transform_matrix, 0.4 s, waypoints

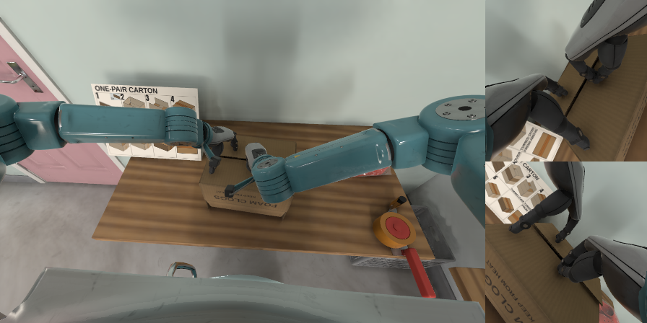R 433 0 1025, 21 4 -98, 96 16 21, 0, tips 16 47 122, 22 52 126, 7 48 124. L 462 87 1033, -1 1 -100, -87 50 1, 96, tips 15 13 123, 21 -96 127, 4 -106 125. Base. Head 4 54. Camera 97 5 1516, 59 4 -81, 7 -100 0
right matrix: -0.169 0.963 0.211 0.433 0.986 0.165 0.035 0.000 -0.001 0.214 -0.977 1.025; gripper: 0.000; thumb: 0.016 0.047 0.122; index: 0.022 0.052 0.126; middle: 0.007 0.048 0.124
left matrix: -0.499 -0.866 -0.013 0.462 -0.867 0.499 0.006 0.087 0.002 0.014 -1.000 1.033; gripper: 0.096; thumb: 0.015 0.013 0.123; index: 0.021 -0.096 0.127; middle: 0.004 -0.106 0.125
base: 0.000 0.000 0.000
head: 0.070 0.942

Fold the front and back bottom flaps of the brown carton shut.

right matrix: -0.167 0.965 0.204 0.432 0.986 0.163 0.033 -0.003 -0.001 0.206 -0.978 1.023; thumb: 0.020 0.077 0.105; index: 0.019 0.029 0.113; middle: 0.005 0.038 0.118
left matrix: -0.503 -0.864 -0.028 0.462 -0.864 0.503 0.015 0.088 0.001 0.032 -0.999 1.031; index: 0.022 -0.090 0.128
head: 0.068 0.943
